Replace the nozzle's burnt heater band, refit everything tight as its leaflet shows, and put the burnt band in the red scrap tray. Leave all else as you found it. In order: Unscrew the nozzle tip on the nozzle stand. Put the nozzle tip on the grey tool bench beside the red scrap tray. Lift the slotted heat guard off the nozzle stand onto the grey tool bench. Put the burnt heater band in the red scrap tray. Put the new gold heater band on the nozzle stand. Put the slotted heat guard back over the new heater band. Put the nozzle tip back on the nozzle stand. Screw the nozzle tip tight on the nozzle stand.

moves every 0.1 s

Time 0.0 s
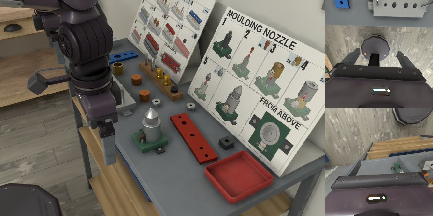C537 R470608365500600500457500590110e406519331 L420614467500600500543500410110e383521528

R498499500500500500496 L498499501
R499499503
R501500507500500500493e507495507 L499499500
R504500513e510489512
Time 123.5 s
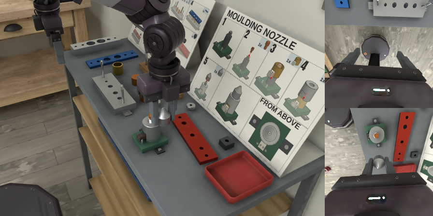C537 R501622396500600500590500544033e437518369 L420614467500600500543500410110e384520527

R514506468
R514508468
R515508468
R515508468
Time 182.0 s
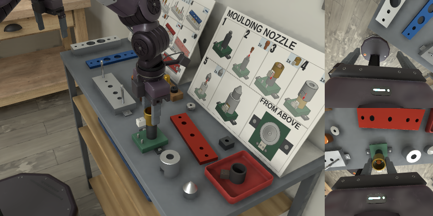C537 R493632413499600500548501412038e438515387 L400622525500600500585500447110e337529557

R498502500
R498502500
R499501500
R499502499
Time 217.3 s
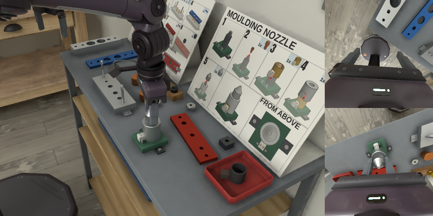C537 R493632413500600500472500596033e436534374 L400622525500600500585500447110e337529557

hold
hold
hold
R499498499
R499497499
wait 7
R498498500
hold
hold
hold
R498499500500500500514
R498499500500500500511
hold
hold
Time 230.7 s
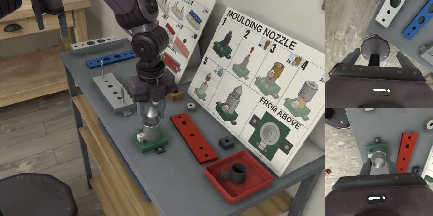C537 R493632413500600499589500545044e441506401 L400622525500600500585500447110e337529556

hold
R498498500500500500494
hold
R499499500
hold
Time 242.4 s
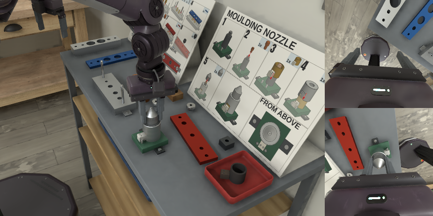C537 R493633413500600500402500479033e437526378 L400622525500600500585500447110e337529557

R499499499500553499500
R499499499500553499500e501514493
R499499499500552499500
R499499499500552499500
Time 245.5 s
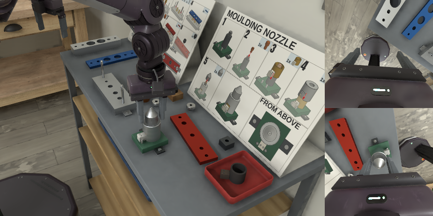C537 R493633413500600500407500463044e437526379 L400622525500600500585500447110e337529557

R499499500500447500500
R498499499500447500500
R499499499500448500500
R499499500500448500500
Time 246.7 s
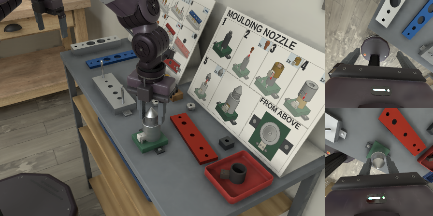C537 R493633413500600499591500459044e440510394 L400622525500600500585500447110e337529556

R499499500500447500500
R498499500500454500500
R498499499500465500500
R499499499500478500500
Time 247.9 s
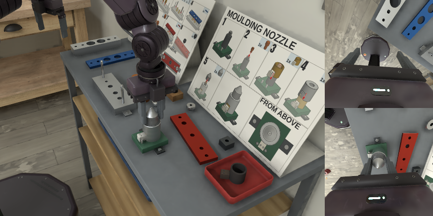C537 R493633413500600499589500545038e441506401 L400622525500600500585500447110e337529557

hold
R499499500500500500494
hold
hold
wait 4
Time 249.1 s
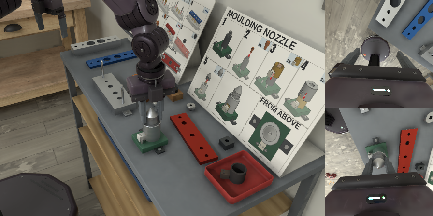C537 R493633413500600499594500535033e441507400 L400622525500600500585500447110e337529556

R499500500500529500500
R499500500500532500500
R499500500500532500500
R499499500500531499500
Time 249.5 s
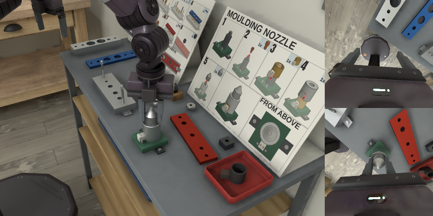C537 R493633413500600499599500483033e440509396 L400622525500600500585500447110e337529556

R499499500500532499500e499509488
R499499500500532499500
R499499500500531499500
R499499500500531499500
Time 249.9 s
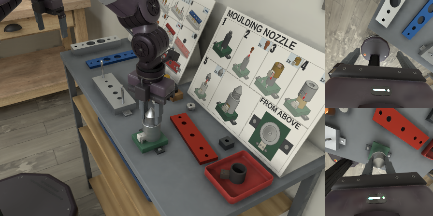C537 R493633413500600499579500439033e439512391 L400622525500600500585500447110e337529557

R499499500500531499500
R499499500500532499500
R499499500500531499500
R499499500500531499500
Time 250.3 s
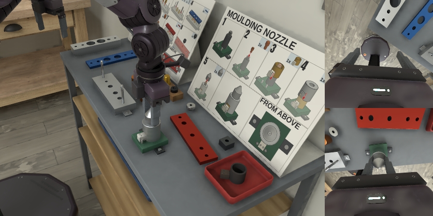C537 R493633413499600500541500409033e439515388 L400622525500600500585500447110e337529557

R499499500500532499500
R499499500500531499500
R500499500500531499500
R500499500500531499500
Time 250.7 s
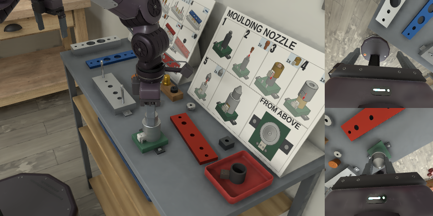C537 R493633413500600500493500400033e438518385 L400622525500600500585500447110e337529557

R500499500500531499500
R499499500500532500500
R499499500500531500500
R499499500500531500500
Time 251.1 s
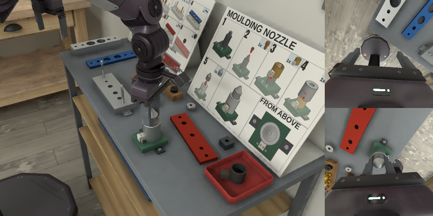C537 R493633413500600500452500412033e438521382 L400622525500600500585500447110e337529557

R499499500500532499500e501511493
R499499499500532499500
R499499499500531500500
R499499499500531500500
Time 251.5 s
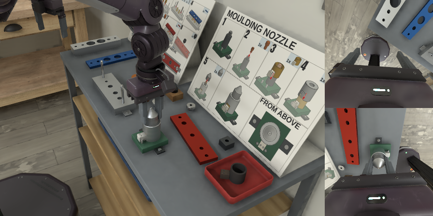C537 R493633413500600500413500450033e437525379 L400622525500600500585500447110e337529557

R499499499500531500500
R499499499500531500500
R499499499500532500500
R499499499500532500500
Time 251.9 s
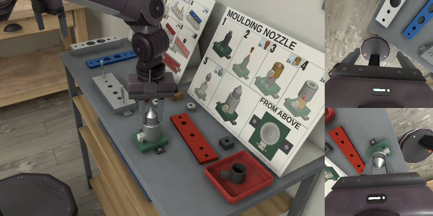C537 R493633413500600500400500491033e437527378 L400622525500600500585500447110e337529557

R499499499500531500500
R499499499500531499500
R499499499500531499500
R499499499500531499500
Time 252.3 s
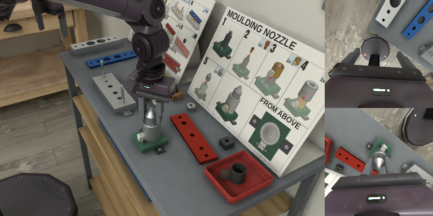C537 R493633413500600500410500544033e437530376 L400622525500600500585500447110e337529557

R499499499500531499500
R499499499500532499500e500510496
R499499499500532499500
R499499499500531499500
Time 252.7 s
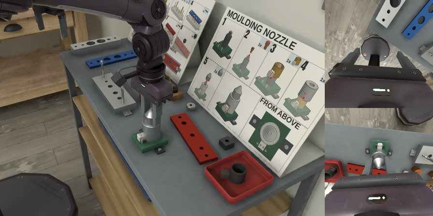C537 R493633413500600500441500581033e437533375 L400622525500600500585500447110e337529556

R499499499500530499500
R499499499500525499500
R499498499500518499500
R499498499500509499500
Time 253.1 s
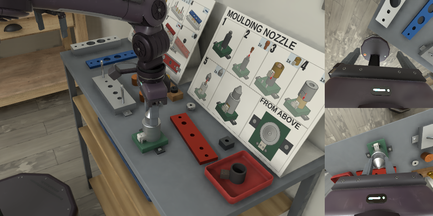C537 R493633413500600500471500596033e436535374 L400622525500600500585500447110e337529556

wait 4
R499498499500500499514
R499498499500500499511
hold
hold
hold
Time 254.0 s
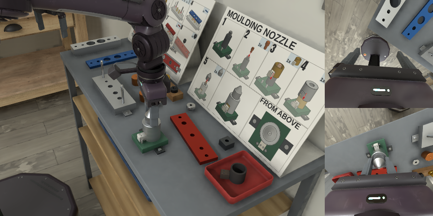C537 R493633413500600500472500596043e436535374 L400622525500600500585500447110e337529557

hold
hold
R498499501
R498499501500494500500
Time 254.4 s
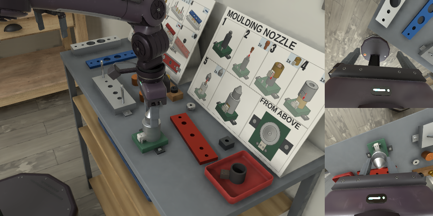C537 R493633413501600500472500596044e436535374 L400622525500600500585500447110e337529556

R498499500500483500500
R498499499500470500500
R499499499500457500500
R499499500500449500500e504494505
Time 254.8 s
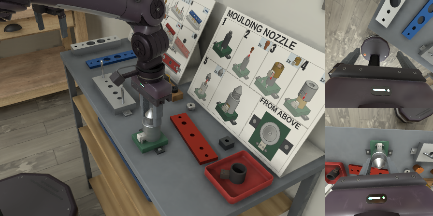C537 R493633413501600500441500581044e436532375 L400622525500600500585500447110e337529557

R499499500500448500500
R498499500500448500500
R498499500500447500500
R499499500500448500500
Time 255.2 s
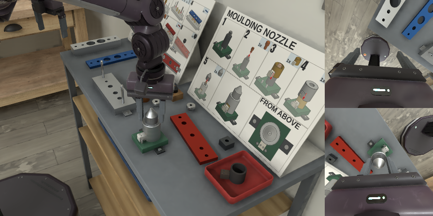C537 R493633413500600500400500502044e437528377 L400622525500600500585500447110e337529557

R499499499500448499500
R499499499500447499500
R498499500500447500500e503493507
R498499500500448500500
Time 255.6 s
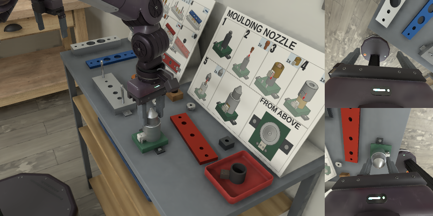C537 R493633413500600500423500436044e437523380 L400622525500600500585500447110e337529557

R499499500500448500500
R499499499499448500500
R498499500500448500500
R499498500500447500500
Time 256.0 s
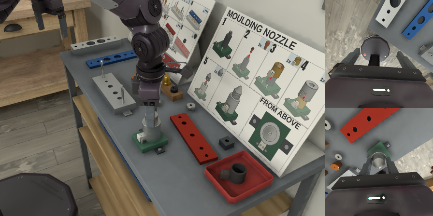C537 R493633413500600499493499400044e438518385 L400622525500600500585500447110e337529556

R499498499500447500500
R498499500500448500500
R499500500500448500500
R499499499500448500500e504492511
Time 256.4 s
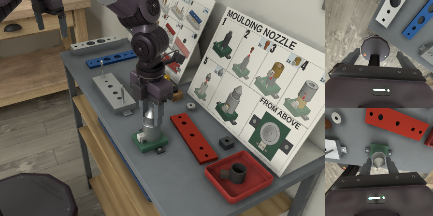C537 R493633413500600499575499434044e439513391 L400622525500600500585500447110e337529556

R499499499501447500500
R498499500501447500500
R498499499500448500500
R498499500500454500500
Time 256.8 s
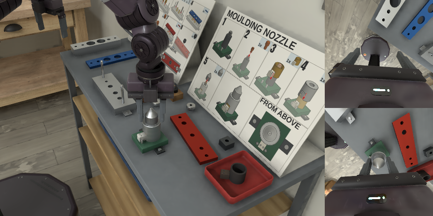C537 R493633413500600499600500509044e440508397 L400622525500600500585500447110e337529557

R499499500500464500500
R499499499500478500500
R499499499500491500500
hold
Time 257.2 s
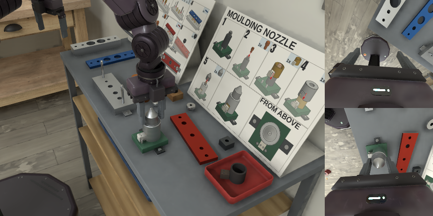C537 R493633413500600499589500545044e441506400 L400622525500600500585500447110e337529557

hold
R498499500500500500494
hold
hold
R499499499500501499494
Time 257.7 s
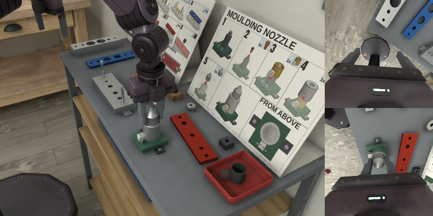C537 R493633413500600499589500545038e441506400 L400622525500600500585500447110e337529556

hold
R499499499500500500494
hold
hold
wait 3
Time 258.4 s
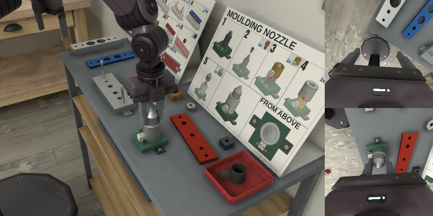C537 R493633413500600499590500544034e441506400 L400622525500600500585500447110e337529556

R499500500500501500500
R499500500500507500500
R499500500500514500500
R499500500500522500500
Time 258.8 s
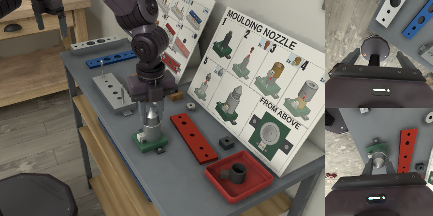C537 R493633413500600499595500530034e441507399 L400622525500600500585500447110e337529556

R499500500500529500500
R499500499500531500500
R499500499500531500500
R499500499500532500500
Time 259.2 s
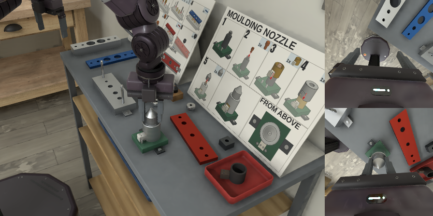C537 R493633413500600499599500483034e440509395 L400622525500600500585500447110e337529556

R499500499500532499500
R499500500500532499500
R499500500500532500500e500510489
R499500500500532500504
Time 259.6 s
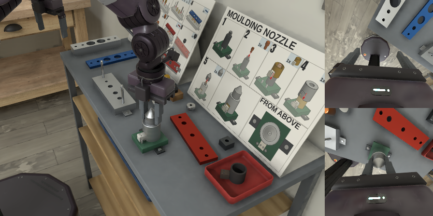C537 R493633413500600499579500439033e439513391 L400622525500600500585500447110e337529556

R499500500500531499500
R499499500500494500500
hold
hold
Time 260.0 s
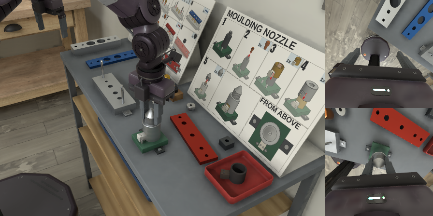C537 R493633413499600499578500438033e439513391 L400622525500600500585500447110e337529556

hold
hold
R499499500500500499490
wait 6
R499499500500501500500
R499499500500502500500
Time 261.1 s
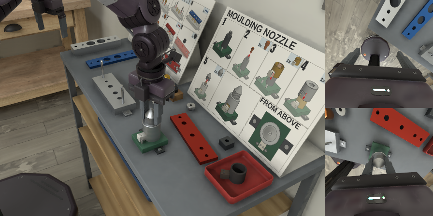C537 R493633413499600499578500438032e439513390 L400622525500600500585500447110e337529557

R499499500500503500500
R499499500500504500500
R499499500500504500500
R499499500500504500500
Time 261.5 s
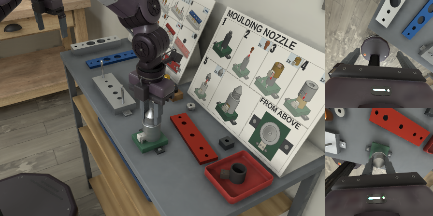C537 R493633413499600499577500436032e439513390 L400622525500600500585500447110e337529556

R499499500500504500500
hold
R499499500500503499500
hold
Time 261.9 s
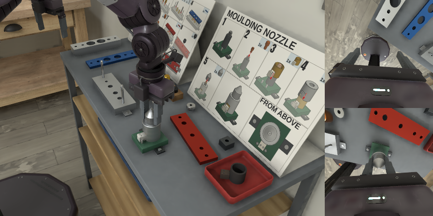C537 R493633413499600499575500434033e439513390 L400622525500600500585500447110e337529557

R499499500500503500500
hold
R499499500500503500500
hold
R499499500500504499500
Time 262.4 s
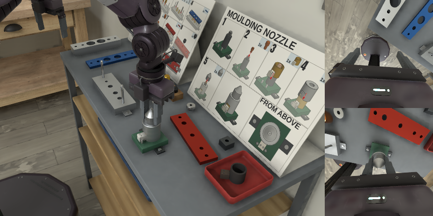C537 R493633413499600499575500433033e439513390 L400622525500600500585500447110e337529557

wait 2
R499499500500503500500
hold
R499499500500503499500
hold
